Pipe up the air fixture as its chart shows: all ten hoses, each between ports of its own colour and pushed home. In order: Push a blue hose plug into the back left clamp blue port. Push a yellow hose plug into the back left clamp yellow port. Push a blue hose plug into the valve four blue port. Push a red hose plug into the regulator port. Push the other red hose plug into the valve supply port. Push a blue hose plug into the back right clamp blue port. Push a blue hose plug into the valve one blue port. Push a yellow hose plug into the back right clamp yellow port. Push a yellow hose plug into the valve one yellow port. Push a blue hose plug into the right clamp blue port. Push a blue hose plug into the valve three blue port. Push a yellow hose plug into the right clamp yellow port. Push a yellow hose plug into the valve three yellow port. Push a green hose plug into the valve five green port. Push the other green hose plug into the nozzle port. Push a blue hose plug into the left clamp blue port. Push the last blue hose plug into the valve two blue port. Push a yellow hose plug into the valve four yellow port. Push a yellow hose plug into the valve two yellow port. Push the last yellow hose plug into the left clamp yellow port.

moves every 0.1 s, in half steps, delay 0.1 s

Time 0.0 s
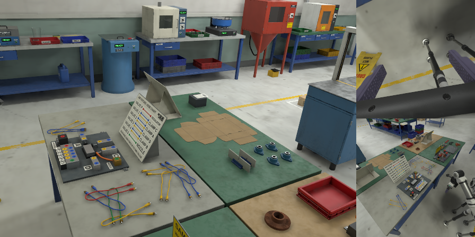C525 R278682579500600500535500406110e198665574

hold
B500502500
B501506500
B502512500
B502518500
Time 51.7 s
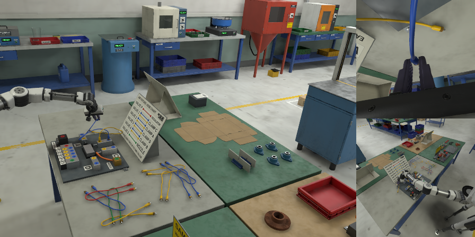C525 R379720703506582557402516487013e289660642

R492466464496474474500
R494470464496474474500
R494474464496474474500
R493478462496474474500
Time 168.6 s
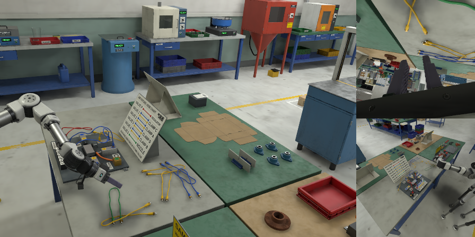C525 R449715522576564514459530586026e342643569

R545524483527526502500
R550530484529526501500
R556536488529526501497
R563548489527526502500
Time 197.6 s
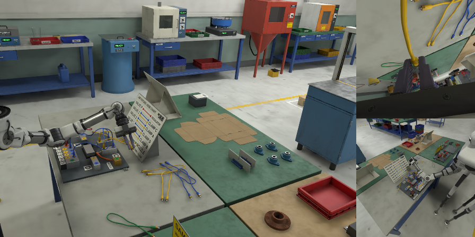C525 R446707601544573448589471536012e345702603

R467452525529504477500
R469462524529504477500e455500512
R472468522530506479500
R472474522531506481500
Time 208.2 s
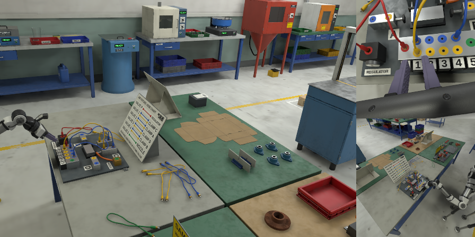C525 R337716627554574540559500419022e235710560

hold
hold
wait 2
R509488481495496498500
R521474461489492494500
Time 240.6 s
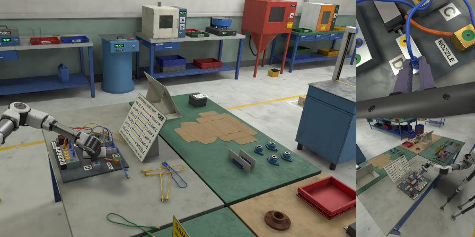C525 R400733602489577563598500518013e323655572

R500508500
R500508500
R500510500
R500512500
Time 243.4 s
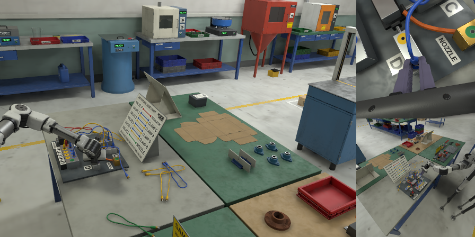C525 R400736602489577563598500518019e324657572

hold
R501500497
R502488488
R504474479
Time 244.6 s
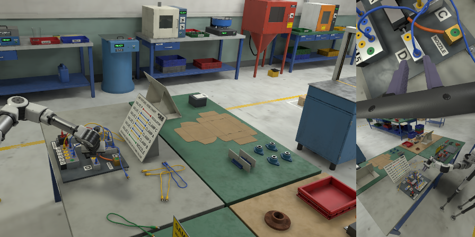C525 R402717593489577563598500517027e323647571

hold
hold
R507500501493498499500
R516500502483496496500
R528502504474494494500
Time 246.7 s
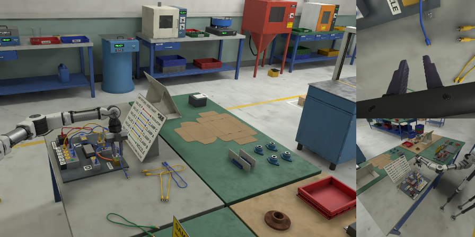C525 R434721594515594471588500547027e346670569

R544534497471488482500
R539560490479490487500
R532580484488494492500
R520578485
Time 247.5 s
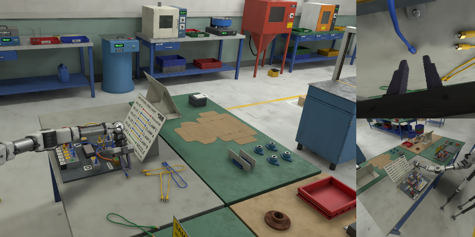C525 R444741590529585455584500554027e354682564

hold
hold
R498506501500496500496
R497512499501492502500
R498520496501490502500
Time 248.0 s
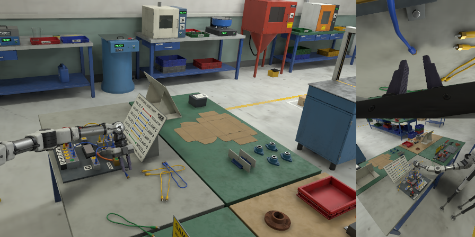C525 R443742590529585456583500556022e353683564

R500522496503490501500
R500528496
R502528495502496499500
R502522495500498500500
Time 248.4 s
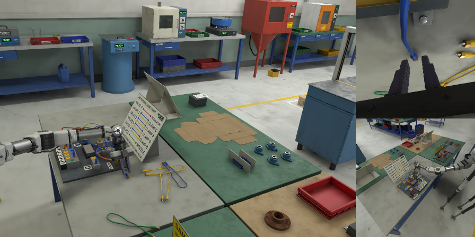C525 R444746590531586459580500560023e351686564

R503512497
R501506497
hold
hold
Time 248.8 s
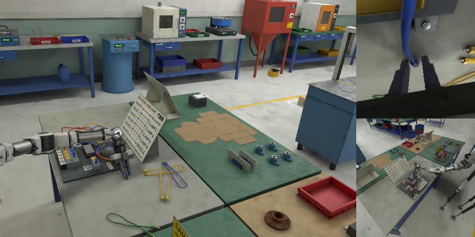C525 R444749589531586459580500560023e351687564

hold
R500500500500500500478
hold
hold
hold
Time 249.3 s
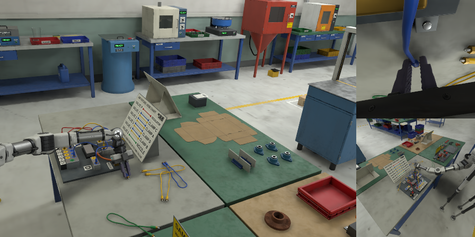C525 R444749589531586459580500560013e351687564

hold
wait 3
R501474497
R502448495497500499500
R501416493497498497500
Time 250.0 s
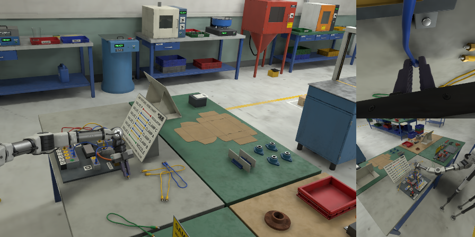C525 R444744588531586459580500560013e350685564

R499400492496496495500e476460521
R498386494499498492500
R497386497502502488500
R493400499508510484500
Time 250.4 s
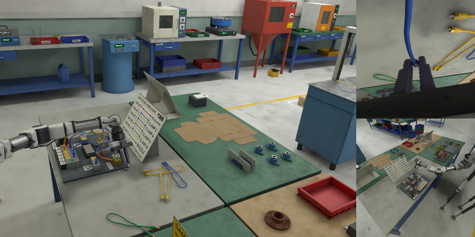C525 R444720587537583459579494561013e344678568

R492418501513518479500
R491436504518522475500e463482511
R493446503520524474500
R491456504523524477500
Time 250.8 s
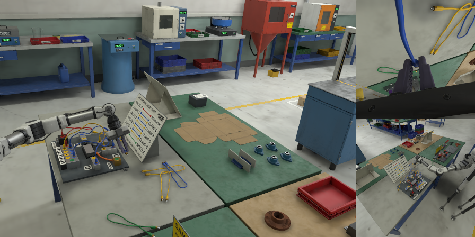C525 R442707588545582464585474546013e336674570

R491462504523522477500
R491466504524522479500
R490466506526522480500
R489466509527522482500
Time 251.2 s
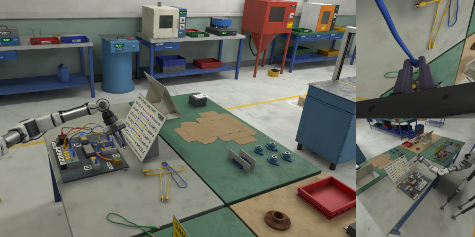C525 R440701588550581470586457528013e330674571

R487468510528520484500
R484470509528520484500e467490503
R485472511531520485500
R483474511531520487500
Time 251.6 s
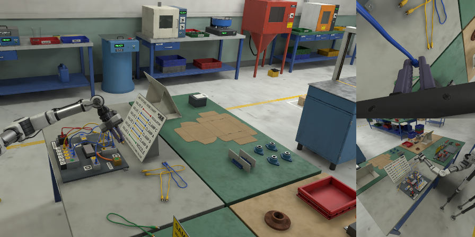C525 R437694591556580479583444506013e324672571

R485476511532520489500
R484478513533520491500
R482480514533518491500
R480482515534518493500
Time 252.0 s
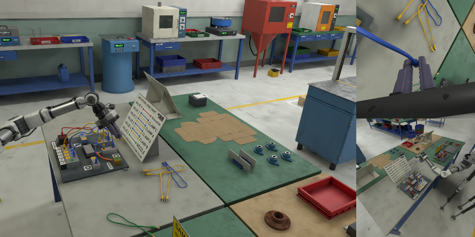C525 R433689593560580491577440478013e318671571

R480486515533518495500
R478488516534520499500e473486498
R478492516534518499500e469486498
R482494514528514499500
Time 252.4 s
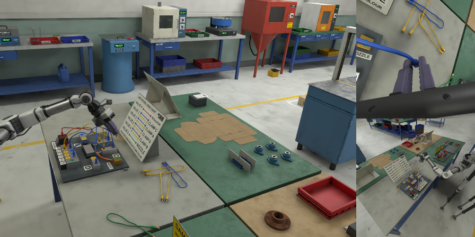C525 R430687596560580501572446457013e312669570

R487498510520510500500
R493498505
hold
R500500500500500500500
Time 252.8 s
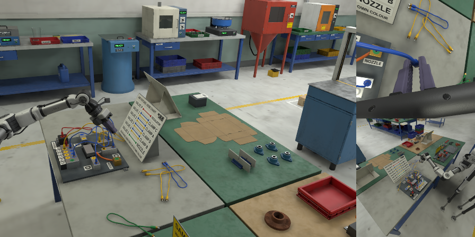C525 R428687597560580506570450449013e310669570

R500500500
hold
B497502500
B488508500
B474517500
B461525500
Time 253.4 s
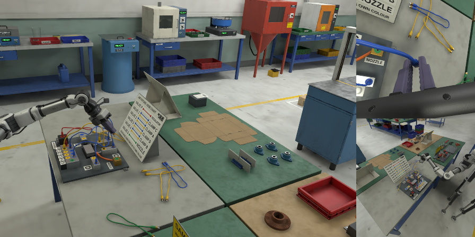C525 R423687598560580506571451449013e305669571

B452530500
B450530500
B454528500
B463523500
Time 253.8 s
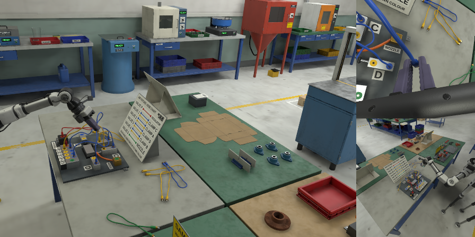C525 R400687603560579506570450449013e283669575

B476515500
B490506500
hold
hold
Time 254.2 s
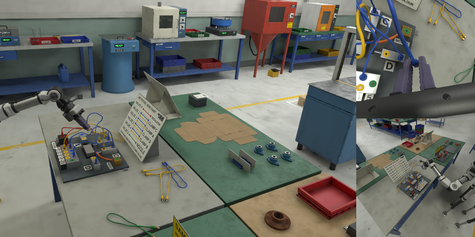C525 R393687604560580505570450449013e275669577

hold
hold
hold
hold
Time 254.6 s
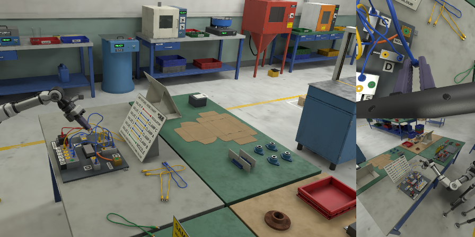C525 R393687604560580506570450449013e276669577

R481502501507504501500
R459502506515508500500
R437506511522510502500
R426512514528514504500e430508482
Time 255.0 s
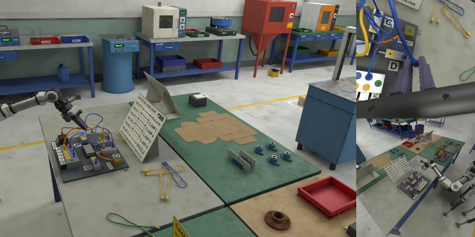C525 R386687605560579510568456442013e269671575

R418522517531516507500e423508476
R418530521532516509500e424514473
R426542524530516509500e434520471
R437550531530518509500e445524473
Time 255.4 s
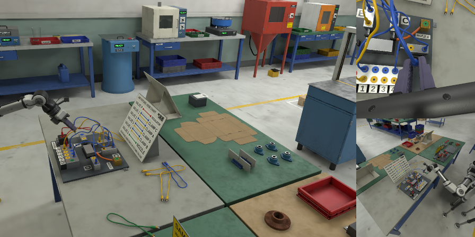C525 R370693609558579521563473427013e254674570

R453560537528520510500e463524479
R468574543526520511500e479528485
R485582547522518510500
R495590545517516510500
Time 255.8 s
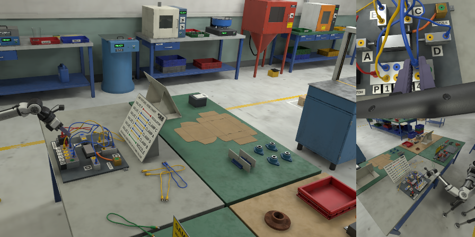C525 R363707617555579527553492415013e249679566

R499596535513512505500
R501596523510508504500e507540491
R501580513e505532491
R500556506e504522494
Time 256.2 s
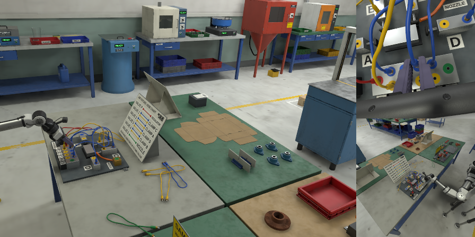C525 R363726622554579529547500412013e251687565

R499530503
hold
hold
hold
hold
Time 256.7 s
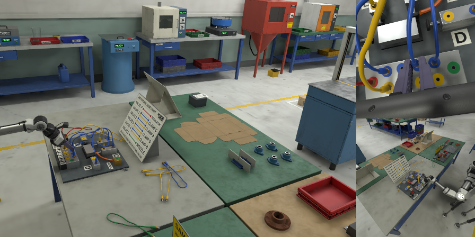C525 R363730623554579529548500412013e251689564

R500508500
R497516499
R497518499
R497512499
R500510500
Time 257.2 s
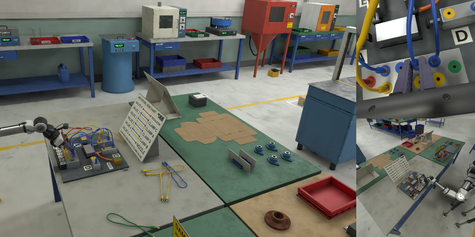C525 R363732623554579529547500412013e251691563

R499510498
R499512498
R497514499
R497516499
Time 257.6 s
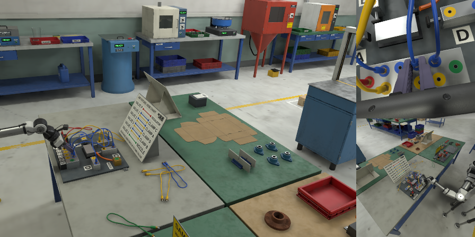C525 R363733623555578530548500412013e250692563

R499518498
R499520498
R499522498
R499520498
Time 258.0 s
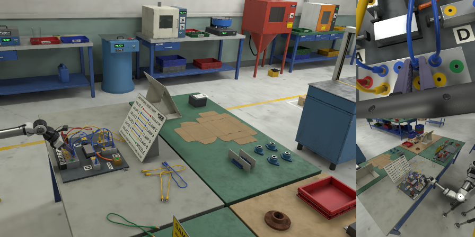C525 R363735623555578530548500412013e250693562

hold
R499520498
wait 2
R499514498
R497506499
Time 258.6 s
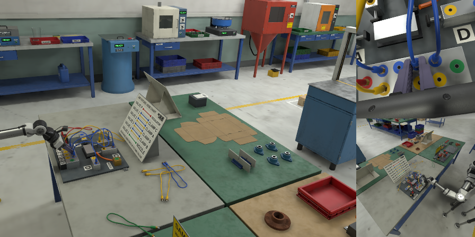C525 R363735623555577530548500412013e250693562

R497502499
R499498498
hold
hold
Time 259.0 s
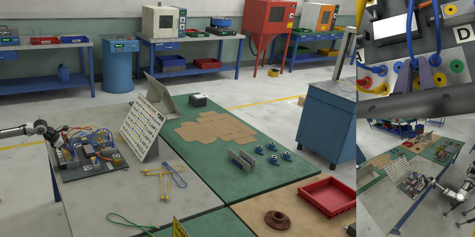C525 R363735623554579529548500412013e251692563

R497496499
R497494499
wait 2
R497498499
R497500499500500500514
R498500501500500500510
hold
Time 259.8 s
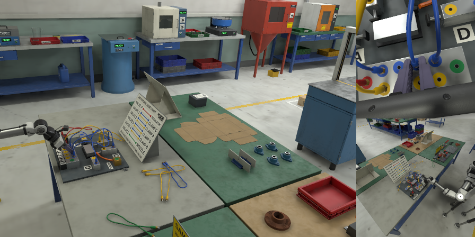C525 R363735623554579529547500412021e251692563

R500500500
hold
hold
R497498499
R490486496e489488500
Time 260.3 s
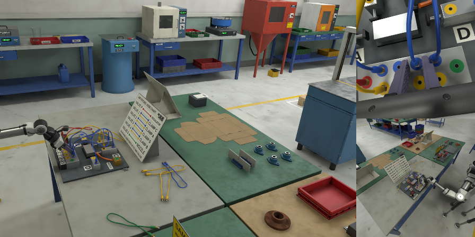C525 R362734622554579529548500412023e251692563

R481472491e480480498
R472452485
R468440481
R469430483
